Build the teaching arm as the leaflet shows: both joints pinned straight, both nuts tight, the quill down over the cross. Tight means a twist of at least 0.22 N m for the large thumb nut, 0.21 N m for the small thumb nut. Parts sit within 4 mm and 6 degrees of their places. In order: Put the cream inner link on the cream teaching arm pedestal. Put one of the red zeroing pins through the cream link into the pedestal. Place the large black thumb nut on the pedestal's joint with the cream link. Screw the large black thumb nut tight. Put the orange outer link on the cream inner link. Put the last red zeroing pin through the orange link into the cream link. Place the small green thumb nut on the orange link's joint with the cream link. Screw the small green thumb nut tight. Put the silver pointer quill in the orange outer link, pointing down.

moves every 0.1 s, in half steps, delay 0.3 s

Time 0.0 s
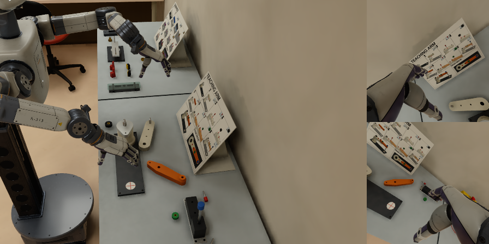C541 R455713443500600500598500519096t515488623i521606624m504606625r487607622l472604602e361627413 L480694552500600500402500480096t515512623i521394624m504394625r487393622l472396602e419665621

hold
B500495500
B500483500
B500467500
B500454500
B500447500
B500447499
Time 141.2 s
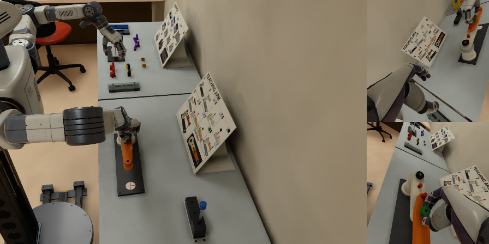C541 R453736496497600501529500596020t513528624i524563625m507562624r490543556l478542551e445641403 L427703604500600500409500540065t515493625i524413626m507413626r490459566l478461560e325671624

R498502501498554499500
R498502501498582499500
R499500502499602498500
R497502505499610498500e538530587
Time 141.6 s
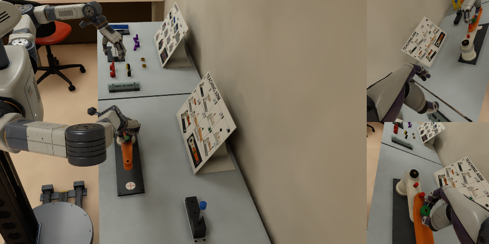C541 R454736495498600501543500590020t514528624i524564625m507562624r490543556l478542551e446652398 L426703604500600500409500540065t515493625i524413626m507413626r490459566l478461560e325670624

R497500505499612498500
R498500507498612499500e527510623
R500500506496612499500
R500500506496608499500t506516496e509504610
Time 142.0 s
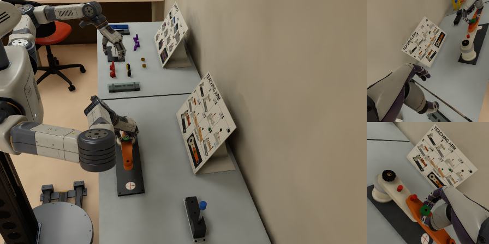C541 R454736495499600502593500538020t515529624i524565625m507562624r490543556l478542551e451661407 L426703604500600500409500540065t515493625i524413626m507413626r490459566l478461560e325671624

R500500506498576499500e503490574
R502500506498532499500
hold
hold
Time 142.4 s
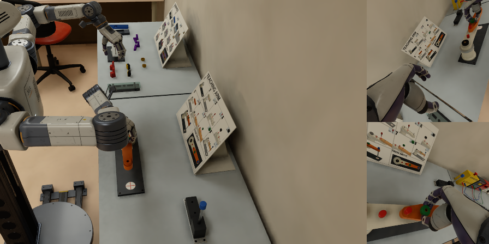C541 R454736495500600502591501458020t515529624i524565625m507563624r490543556l478542551e455664430 L426703604500600500409500540065t515493625i524413626m507413626r490459566l478461560e325670624

R504498505t505513496
R504496505497498503500t502506499i499496499m500498499
R504492505t500499500i500501500m500501500
R504488505498492501500t500497500i500503500m500503500
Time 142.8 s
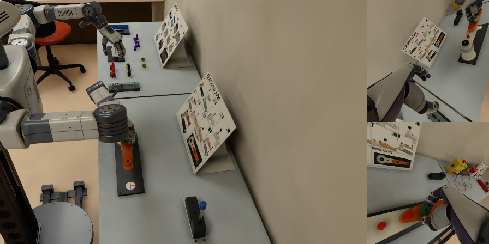C541 R453736495501600502584500445020t515529624i524565625m507563625r490543556l478542551e455663434 L426703604500600500409500540065t515493625i524413626m507413626r490459566l478461560e325670624

R506490505499454498500t500496500i500504500m500505500
R505494503499412498500t500494500i500506500m500507500r500498504l500499503e493468440
R501498498500392500500i500504500m500506500
R499498496500386500500t500497500m500503500r500498507l501498506e481476397
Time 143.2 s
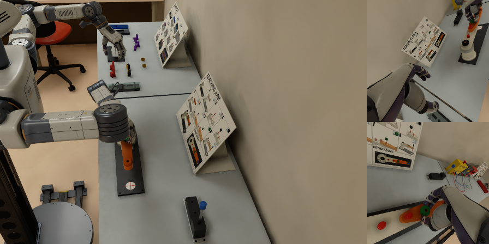C541 R454735495499600501585501447025t515527624i524567625m506566625r490543556l478542551e455662434 L426703604500600500409500540065t515493625i524413626m507413626r490459566l478461560e325670624

R499498496500386500500r500500504l501499503
R499498498499390498500r500500504e469484399
R502500499501394498500l500500502
R501500502502402499500r499500502l500499502e472466446
